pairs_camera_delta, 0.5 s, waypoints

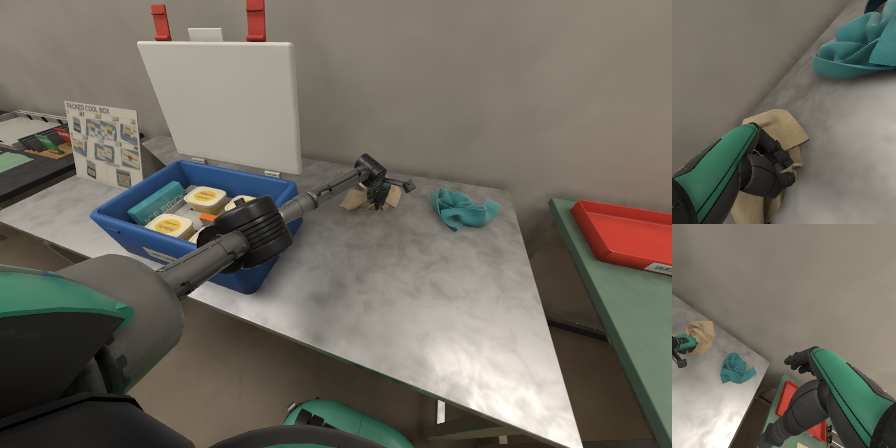R 371 -265 187, 3 71 71, 34 -67 66, 96, tips 15 -12 123, 21 106 124, 4 106 125, -13 107 122, -28 104 102. L 147 -67 761, -2 67 74, -50 64 -59, 3, tips 14 -35 125, 21 -53 126, 4 -52 126, -13 -48 122, -27 -49 110. Base. Head 20 40. Camera 1333, -3 -71 -70

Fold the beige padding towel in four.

R: position x=+0 y=+0 z=+0 | L: position x=-22 y=+13 z=-38 rotation rx=-3.0 ry=+6.2 rz=+2.5 grip=-3 thumb thumb_x=+5 thumb_y=-33 thumb_z=-14 index index_x=-1 index_y=+17 index_z=-8 middle middle_x=+1 middle_y=+9 middle_z=-5 ring ring_x=+0 ring_y=+1 ring_z=+0 little little_x=+0 little_y=+0 little_z=+0 | base forward=+0 left=+0 turn_left=+0.0
